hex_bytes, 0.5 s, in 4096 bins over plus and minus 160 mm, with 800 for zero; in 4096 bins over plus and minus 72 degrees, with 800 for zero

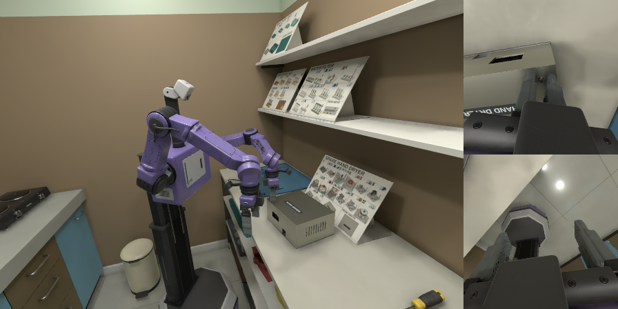R 35 468 656, 0 100 0, -36 0 -93, 94. L 163 548 954, 0 100 0, -1 0 100, 16. Base. Camera 682, -2 30 95, 100 8 0

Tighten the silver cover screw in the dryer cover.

8008008008008008000007F87FE8017FB801CEDFED800800800
